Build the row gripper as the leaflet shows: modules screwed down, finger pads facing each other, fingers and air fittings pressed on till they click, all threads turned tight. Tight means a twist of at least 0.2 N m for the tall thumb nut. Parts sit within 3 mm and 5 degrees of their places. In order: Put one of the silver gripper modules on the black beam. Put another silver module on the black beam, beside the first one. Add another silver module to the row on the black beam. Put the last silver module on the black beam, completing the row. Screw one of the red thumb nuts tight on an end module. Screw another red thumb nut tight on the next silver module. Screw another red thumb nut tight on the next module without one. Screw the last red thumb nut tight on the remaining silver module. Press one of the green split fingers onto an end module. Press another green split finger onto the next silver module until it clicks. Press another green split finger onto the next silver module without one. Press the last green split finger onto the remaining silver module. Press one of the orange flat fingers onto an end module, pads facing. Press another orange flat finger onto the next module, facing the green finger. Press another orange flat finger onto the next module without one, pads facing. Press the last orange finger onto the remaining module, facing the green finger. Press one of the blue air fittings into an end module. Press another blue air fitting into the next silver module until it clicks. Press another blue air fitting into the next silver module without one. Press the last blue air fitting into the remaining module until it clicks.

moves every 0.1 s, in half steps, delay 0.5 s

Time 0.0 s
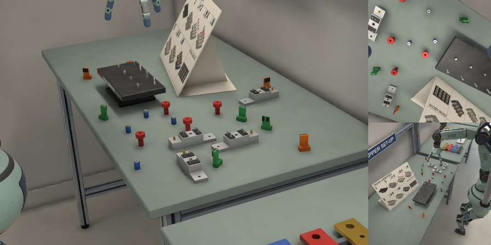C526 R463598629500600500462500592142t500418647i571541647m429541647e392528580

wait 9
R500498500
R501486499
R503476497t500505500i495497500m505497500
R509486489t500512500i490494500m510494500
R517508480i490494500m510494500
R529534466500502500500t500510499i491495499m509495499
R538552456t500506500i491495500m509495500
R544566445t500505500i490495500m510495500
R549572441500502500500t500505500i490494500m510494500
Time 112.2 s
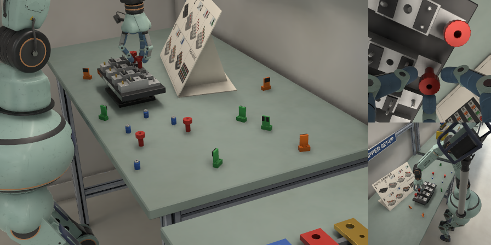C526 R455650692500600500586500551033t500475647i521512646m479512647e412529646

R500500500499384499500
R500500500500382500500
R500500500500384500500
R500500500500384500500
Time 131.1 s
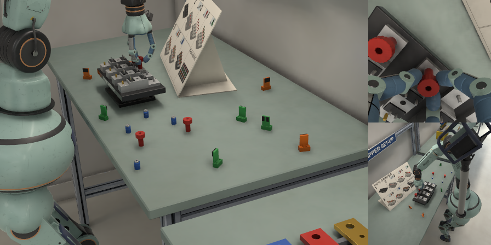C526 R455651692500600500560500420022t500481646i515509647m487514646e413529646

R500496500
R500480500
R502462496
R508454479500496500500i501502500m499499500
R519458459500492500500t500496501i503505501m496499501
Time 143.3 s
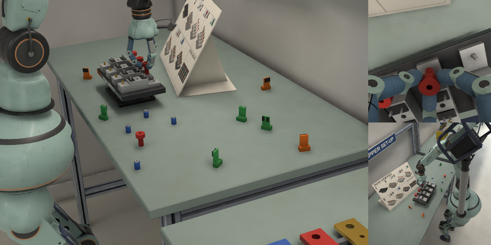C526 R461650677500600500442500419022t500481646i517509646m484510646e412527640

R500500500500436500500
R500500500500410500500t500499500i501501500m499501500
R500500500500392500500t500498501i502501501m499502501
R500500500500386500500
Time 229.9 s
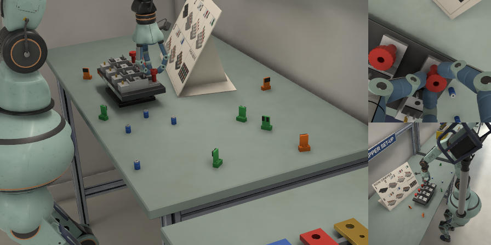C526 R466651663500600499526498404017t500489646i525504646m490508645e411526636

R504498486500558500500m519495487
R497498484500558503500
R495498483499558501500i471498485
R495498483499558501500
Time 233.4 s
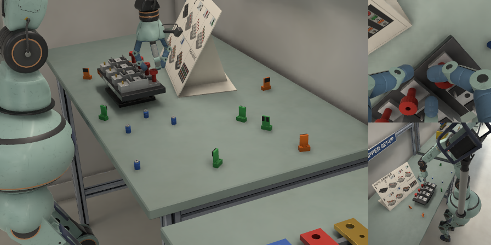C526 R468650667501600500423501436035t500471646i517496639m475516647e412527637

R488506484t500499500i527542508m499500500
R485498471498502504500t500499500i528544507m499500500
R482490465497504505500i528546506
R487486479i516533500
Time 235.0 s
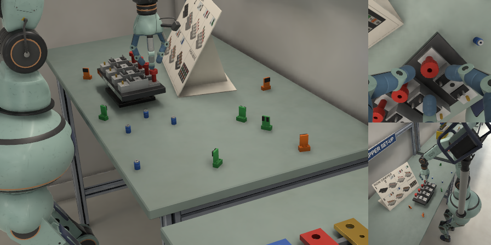C526 R467644663499600499422498437041t500472646i525515647m475514647e408525635

R504506496500420500500t500498501
R503510497500418500500m498501500
R500518500500416500500
R500524500500420500500
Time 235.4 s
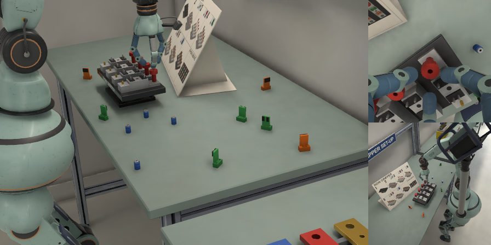C526 R467644663500600499440499420031t500475645i520512645m481511645e408525635

R500524500500428500500
R500520500500442500500
R500512500501462499500
R500506500500478500500
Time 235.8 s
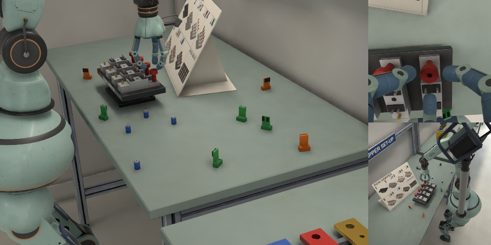C526 R468646662500600500497500400038t500473647i523513647m477513647e410526635

hold
R500502500500498500500
hold
R500500500
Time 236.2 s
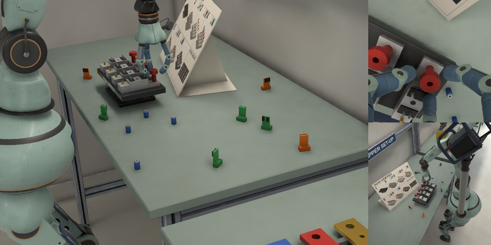C526 R468651662500600500545500410038t500473647i523513647m477514646e412527636

Rt500505500i495497500m503498501
hold
Rt500505500m504498500
Rt500505500i495497500m505497500
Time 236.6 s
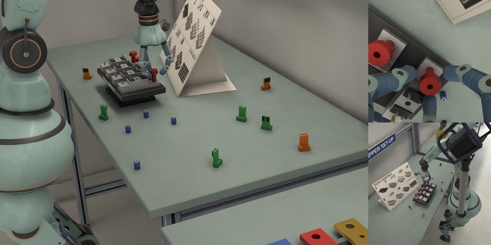C526 R468651662500600500550500414038t500473647i523513647m477513646e413527637

Rt500505500i495497500m505497500
Rt500505500i495497500m505497500
Rt500501500i500500499m505497500
Rt500503499i495497498m504497498
Rt500512494i484491491m514492492
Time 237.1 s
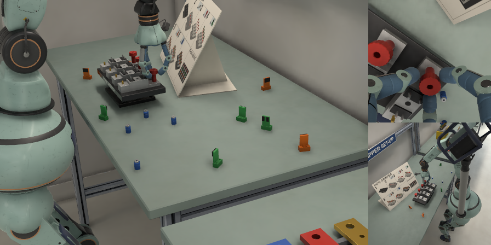C526 R468651662500600500550500414027t500479647i518511647m481511647e413527637

Rt500517491i478487487m519489487
Rt500516492
Rm518489489
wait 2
R500500500500512500500
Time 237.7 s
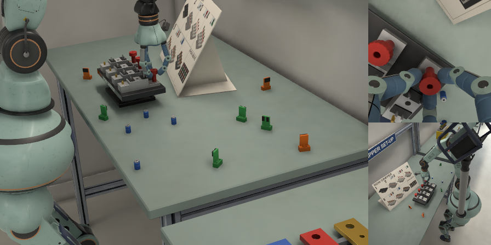C526 R468651662500600500550500414020t500482647i516509647m485509647e413527637

R500500500500524500500
R500498500500528500500
R500498500500528500500t500517491i476489486m519487487
R500500500500528500500t500519490i473488484m521484486
R501500501500528500500t500521488i470488481m522482483
R503498500500522500500t500521489m521481484
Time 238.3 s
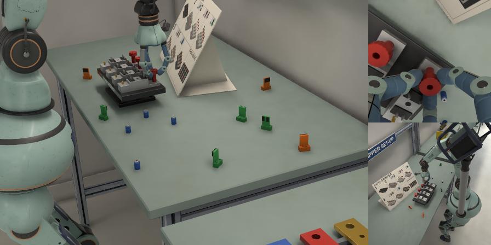C526 R468651662500600500545500411020t500482646i516508647m486509646e413527637

R501498499500514500500i469490482m520479484
R499498499500510500500i470492482m520478483
R499500499500508500500
R499500499500510500500i469494483m520477483
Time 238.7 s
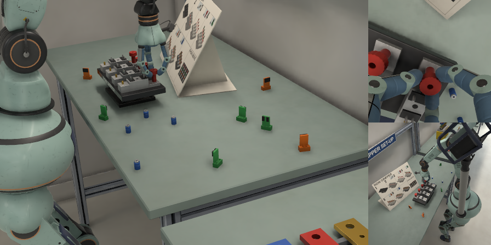C526 R468652662500600500526500403020t500482646i518506647m488512646e413527637

R499498499500510500500
R499498499500510500500i469495482m519475482
R499500501500510500500
R499500501500510500500
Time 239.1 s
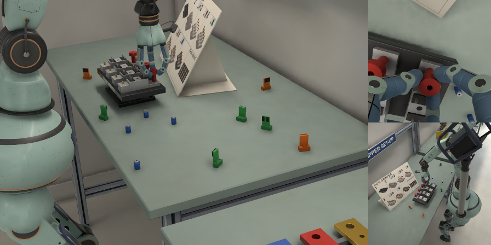C526 R468651662500600500516500401019t500482646i517505646m488512646e413527637

R500500500500510500500
R500500500500512500500
R500500500500512500500
R500500500500510500500
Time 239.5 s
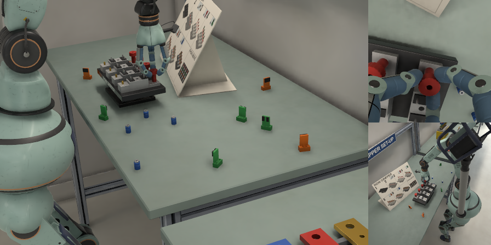C526 R468651662500600500509500400019t500482646i515508646m487512646e413527637

R500500500500498500500
hold
hold
hold
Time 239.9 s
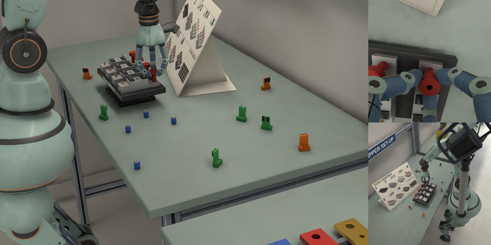C526 R468651662500600500502500400019t500482646i516508646m486509646e413527637

hold
R500500500500508500500t501522487i469491481m522478481
R500500500500514500500t501523487i468491480m523477480
R500500500500514500500t501523487
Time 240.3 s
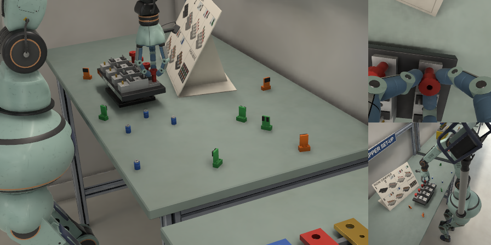C526 R468651662500600500503500400019t500482646i515508646m485509646e413527637

R500500500500500500500t501523487
hold
hold
hold
hold
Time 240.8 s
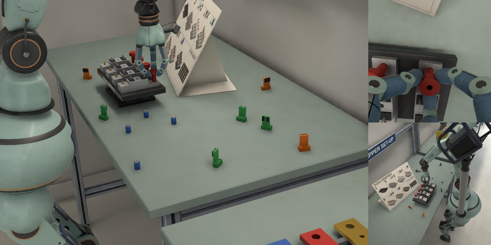C526 R468651662500600500498500400019t500482646i516508646m486509646e413527637

Rt501522488i469490481m523478481
R500500500500500500500t500511495i485495493m512490493
R500500500500496500500t500499500i500500501m500500501
Rt500498500i502501500m498501500
Rt500496500i503502500m496501500
Ri502502499
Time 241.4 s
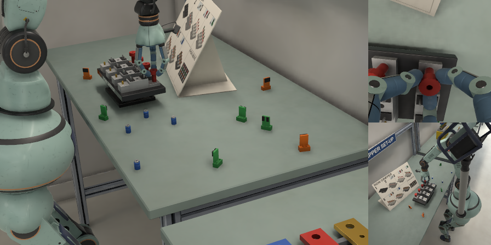C526 R468651662500600500499500400019t500482646i516508646m486509646e413527637

Rm497501500
hold
Rm498501500
R500498500m498502500
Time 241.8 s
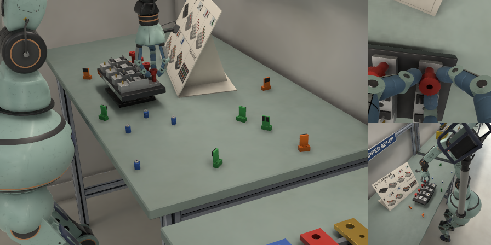C526 R468651662500600500501500400024t500479646i518508647m484510647e413527637

R500486500500498500500m497502500
R500472497500494500500
R502470490500484500500i501501500
R507476483500470500500t500499500i501502500
R510482475500456500500
R512486471500444500500t500499500
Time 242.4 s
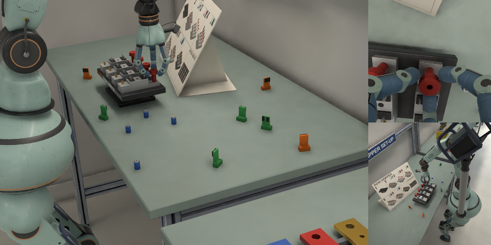C526 R468650662500600500502500400029t500478646i520510646m481512646e412527636

R510490472500444500500t500499500
R509490474500448500500
R508492479499462501500
R505496488499474501500
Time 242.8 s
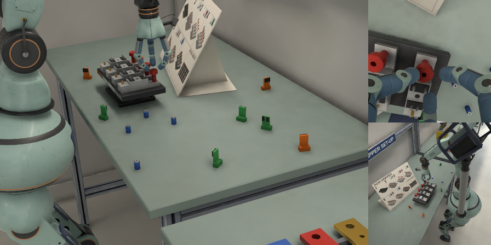C526 R469645659500600500523500403031t500477646i520511647m479512646e408525634

R502498493500486500500
hold
R500500500
hold
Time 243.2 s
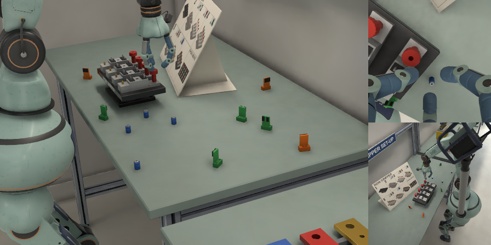C526 R471642653500600500557500418032t500476646i521512647m479512646e408525632

hold
hold
B500499500
B499496500
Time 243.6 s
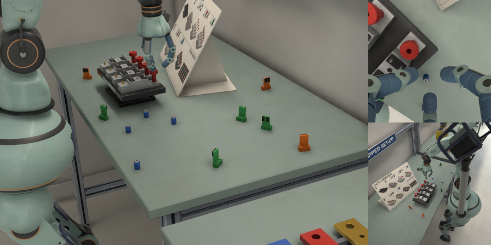C526 R471642652500600500562501421032t500476646i521512647m479512646e407525632

B498491500
B497485500
B496481500
B495477500
B494473500
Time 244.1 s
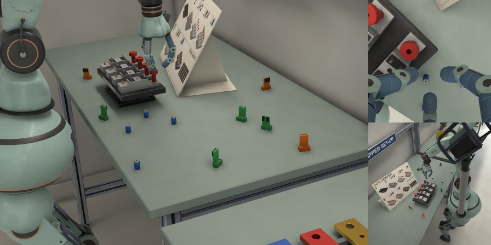C526 R471642652500600500562500421032t500476646i521512647m479512646e408525632

B493470500
B493467500
B492465500
B492463500
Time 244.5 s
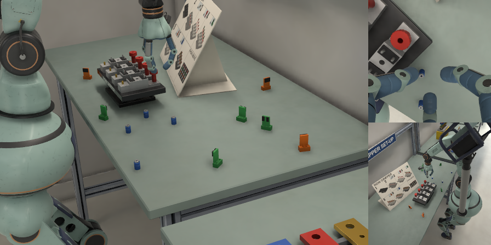C526 R473642645500600500562500421032t500476646i521512647m479512646e409525624

B492463500
B492463500
B492464500
B492464500
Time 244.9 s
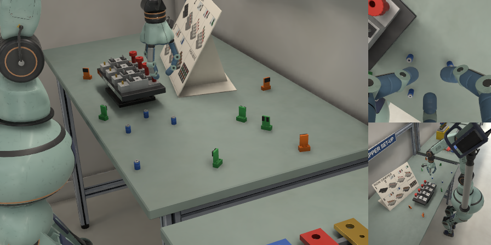C526 R475642632500600500562500421032t500476646i521512647m479512646e412525610

B493466500
B493469500
B494473500
B495476500
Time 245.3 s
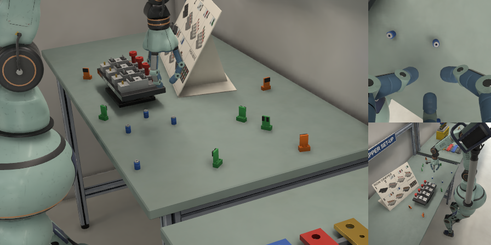C526 R479642616500600500562500421032t500476646i521512647m479512646e415525593

B496480500
B496484500
B497488500
B499493500
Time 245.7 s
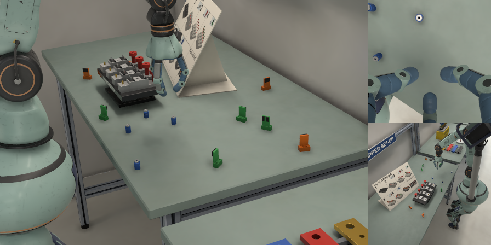C526 R481642601500600501562501421032t500476646i521512647m479512646e418525580

hold
hold
hold
hold
